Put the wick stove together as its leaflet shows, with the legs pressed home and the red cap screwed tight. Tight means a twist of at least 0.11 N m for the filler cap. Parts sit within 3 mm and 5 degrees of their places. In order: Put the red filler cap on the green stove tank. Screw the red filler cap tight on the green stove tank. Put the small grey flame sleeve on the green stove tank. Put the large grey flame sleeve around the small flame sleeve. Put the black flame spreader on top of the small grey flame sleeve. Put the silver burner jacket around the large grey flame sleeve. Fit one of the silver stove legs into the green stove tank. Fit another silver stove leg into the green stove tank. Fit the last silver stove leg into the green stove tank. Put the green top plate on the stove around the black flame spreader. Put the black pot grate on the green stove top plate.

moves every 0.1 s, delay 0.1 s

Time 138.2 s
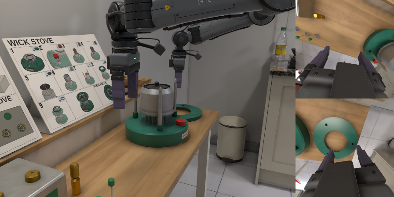C516 R535566543498600499508501600072e611483506 L485546411500600500527500596094e565478387

R504531516500501499500
R502528508
R501522503
R501515501
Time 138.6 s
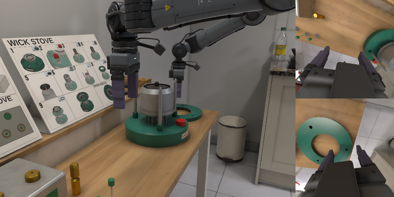C516 R537581551500600499510501600072e606483516 L485546411500600500527500596094e565478387

R501509500
hold
hold
hold
hold
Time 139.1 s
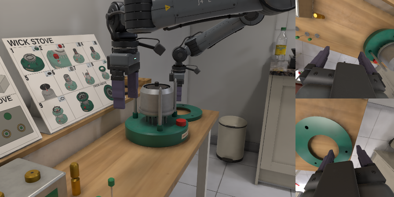C516 R537584551500600500510500600072e605482518 L485546411500600500527500596094e565478387

R499511501
R500522501
R500522501
R501518501
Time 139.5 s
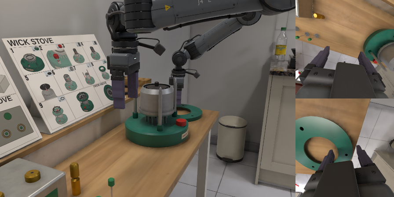C516 R537590552500600499510501599072e602482519 L485546411500600500527500596094e565478387

R501510500
R500503499
hold
R500500500500500500460
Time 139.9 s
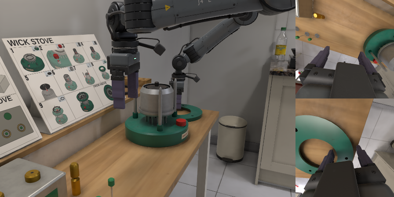C516 R537594552500600500510500600072e599482521 L485546411500600500527500596094e565478387

R500500500500500500460
R500500500500500500460
hold
R500500500500500500460
R500500501500500500490
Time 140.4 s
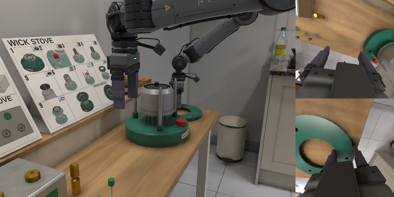C516 R537594552500600500510501600053e599482521 L485546411500600500527500596094e565478387

R500499500500500500490
R500492500500500500490
R500485500
R500479501
R499475501
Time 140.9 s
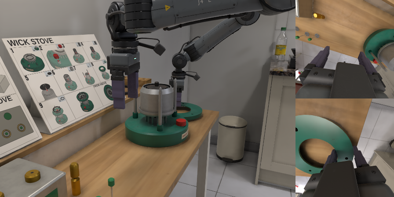C516 R537592552500600500510500600053e602482520 L485546411500600500527500596094e565478387

R500478500
R500485500
R499493500
R499498500
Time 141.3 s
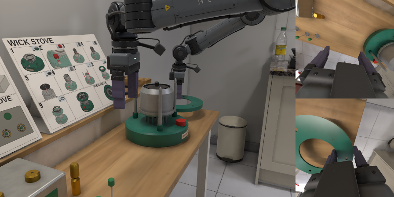C516 R537582552500600500510500600053e606482517 L485546411500600500527500596094e565478387

hold
hold
R500487500
R499474500
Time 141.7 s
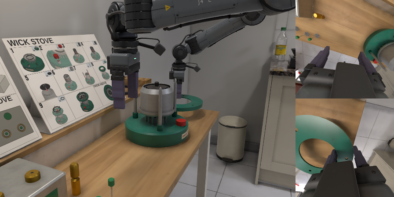C516 R537581552500600500510500600053e606482517 L485546411500600500527500596094e565478387

R499462500
R499454499
R499450498499501500500
R498450496499502500500
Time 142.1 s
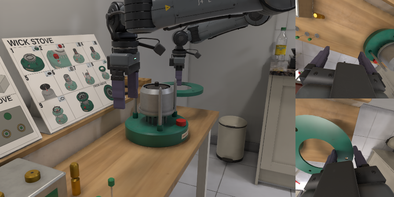C516 R537562552499600500510500600053e608483510 L485546411500600500527500596094e565478387

R497452488499504499500
R495456479500506499500
R492464468500508500500
R489473459499510500500
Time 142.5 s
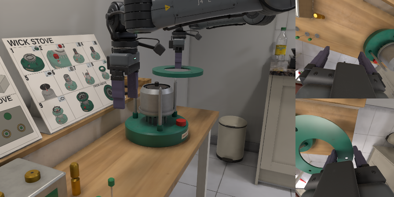C516 R535544546500600500515500599053e601484492 L485546411500600500527500596094e565478387

R487484453499512500500
R486491451499512500500
R487494450499512500500
R487495449499512500500
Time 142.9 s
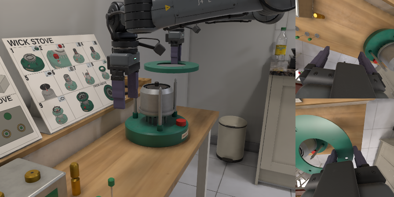C516 R529535524500600500535500594053e607482486 L485546411500600500527500596094e565478387

R487496450498512500500
R486496451498512501500
R486496452499511501500
R489498457499510500500
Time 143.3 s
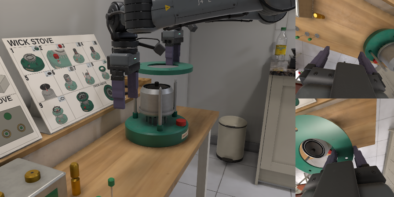C516 R524534502500600500552500585053e611482491 L485546411500600500527500596094e565478387

R492505469498508500500
R494511481499505501500
R497512491
R498509497
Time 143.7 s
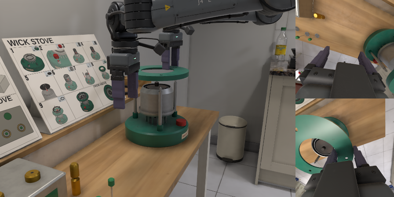C516 R521537490500600501561499579053e609483497 L485546411500600500527500596094e565478387

R499505499
hold
hold
hold
R500504500
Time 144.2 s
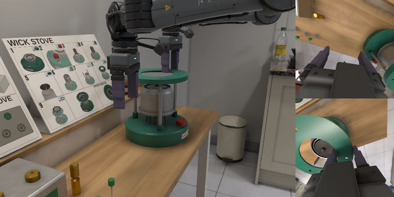C516 R521539490500600500561500579053e609483498 L485546411500600500527500596094e565478387

R500509500
R500509500499500501500
R499508499
R500508499
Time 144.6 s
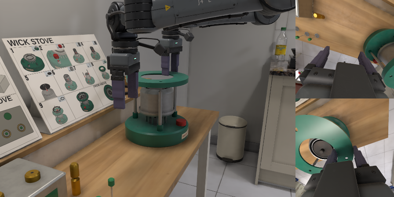C516 R521542490500600500561500579053e609483500 L485546411500600500527500596094e565478387

R500508500
R500508500
R500508500
R499508500
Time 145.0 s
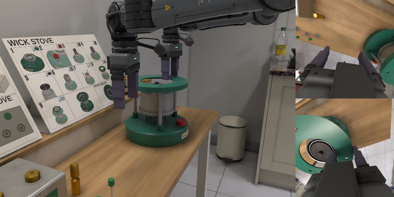C516 R521545489500600500561500579053e608483503 L485546411500600500527500596094e565478387

R500507500
R500504500
hold
hold
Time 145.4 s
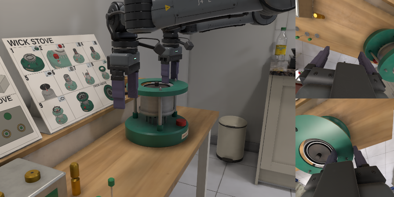C516 R521549490499600500561500579053e608484504 L485546411500600500527500596094e565478387

hold
R500500500500500500515
R499500500500500500509
hold
hold
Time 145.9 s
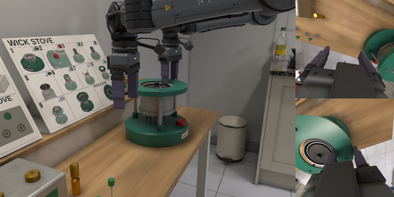C516 R520549489500600500561500579055e608484504 L485546411500600500527500596094e565478387

R501500500
hold
R500494500
R499483500
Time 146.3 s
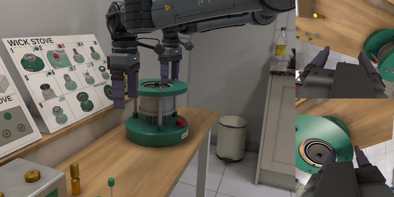C516 R521549489500600500561500579062e608484504 L485546411500600500527500596094e565478387

R495475505500497500466
R488472516500492500500
R481479525500488500500e479501478
R477493531500484499500
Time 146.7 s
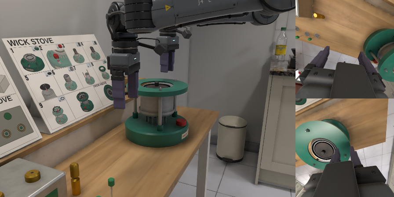C516 R517538494499600499554501584028e607484498 L485546411500600500527500596094e565478387

R475502534500483499500
R474504536501483500500
R473503535501482501500
R473503535500482500500
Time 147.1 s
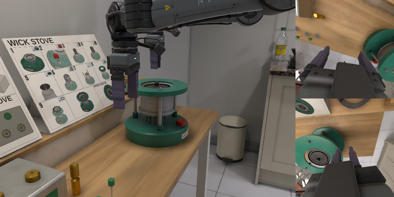C516 R506539509500600500530500595028e593484496 L485546411500600500527500596094e565478386

R474502535500483500500
R474502535500483500500
R475503534500483500500
R475504534501483501500
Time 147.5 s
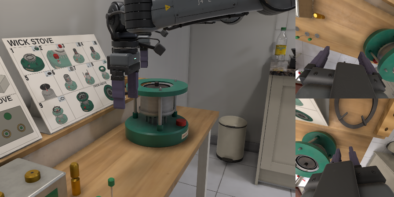C516 R494540525500600499503501600028e578483503 L485546411500600500527500596094e565478386

R475506534501483501500
R475509534500483500500
R476513531500484500500
R480519526500486500500
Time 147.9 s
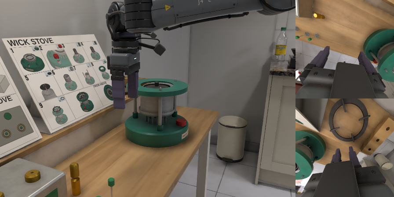C516 R484543538500600499480501598028e566477518 L485546411500600500527500596094e565478386

R487524518500491500500
R493525510500495501500
R498522503
R500516500
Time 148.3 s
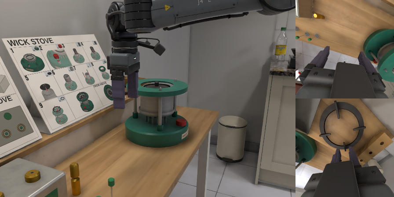C516 R478554547500600499464501593028e557470530 L485546411500600500527500596094e565478386

R500509499
hold
hold
hold
R501507499
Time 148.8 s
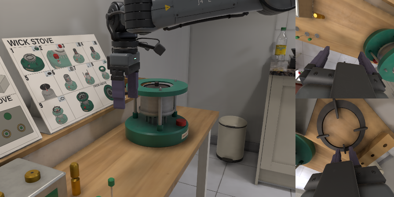C516 R478557547500600499465501593028e556469530 L485546411500600500527500596094e565478387

R501515499
R500517499
R499516499
R500515499
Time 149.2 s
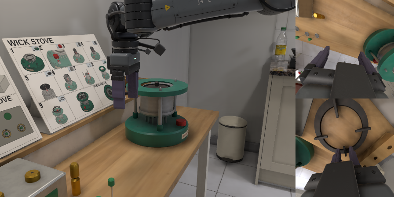C516 R478562547500600499465501594028e555468531 L485546411500600500527500596094e565478387

R500513500
R500507500
hold
hold
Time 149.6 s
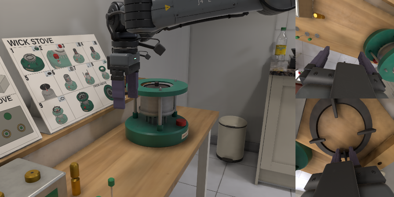C516 R478568547500600499465501594028e551466530 L485546411500600500527500596094e565478386

R500500500500500500472
hold
hold
hold
hold
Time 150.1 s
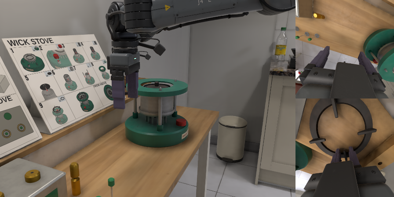C516 R478568546500600499465501594028e551467530 L485546411500600500527500596094e565478387

hold
hold
hold
R500498500
R500490500
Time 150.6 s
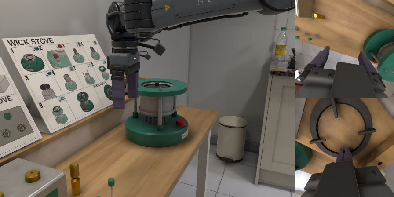C516 R478568546500600499465501594006e551467530 L485546411500600500527500596094e565478387

R499482500
R499479502
R499481502
R500489501
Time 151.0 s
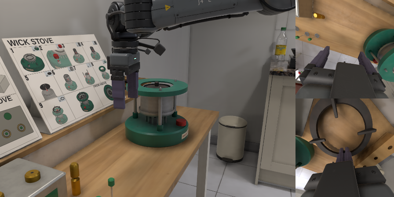C516 R478561547500600500465500594006e555469530 L485546411500600500527500596094e565478387

R499496500
hold
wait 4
R498499500
hold
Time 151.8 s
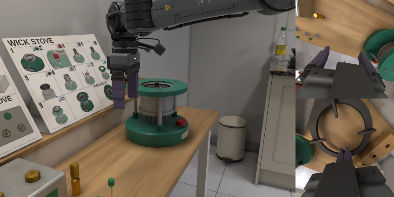C516 R478559546500600500465501594006e556469530 L485546411500600500527500596094e565478387

hold
hold
hold
Re503504496
Re506507489
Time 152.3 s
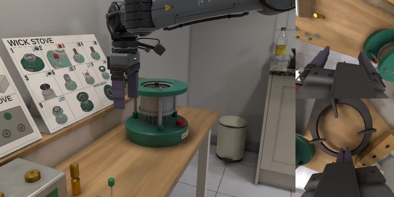C516 R478559547500600500465501593006e556469530 L485546411500600500527500596094e565478387

Re507509486
Re507508486
Re505507485
Re504506486
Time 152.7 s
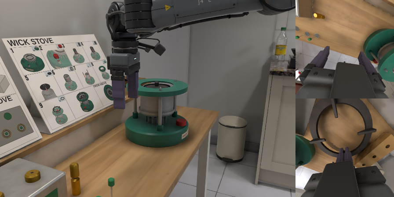C516 R478559547500600499465501594006e558472525 L485546411500600500527500596094e565478387

R505495497500500501500
R514488494
R525482489
R532477485
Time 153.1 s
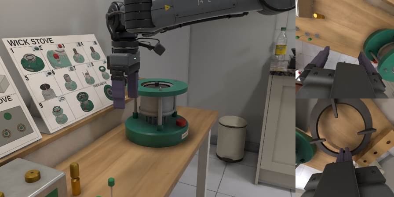C516 R482556545500600500465500594006e563476520 L485546411500600500527500596094e565478387

R536474483
R536472482
R535473478
R533475474
